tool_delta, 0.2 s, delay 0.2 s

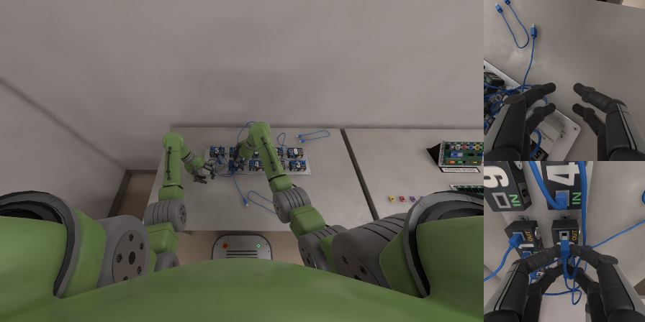R -19 746 435, -37 93 3, -2 2 -100, 6, tips 18 -10 145, 18 12 146, -18 4 147, -18 -5 147. L -174 759 336, 42 88 -21, -85 30 -43, 26, tips 19 21 146, 18 -21 147, -18 -22 146, -18 21 146. Base. Head 0 60. Camera 842, 0 87 49, 100 0 0

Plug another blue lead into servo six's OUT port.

R504498508497499499494t500529481i500459472m500457464r500543465 L500500500500500500499t500500500i500501500m500500500r500500500 B500500500 E499500
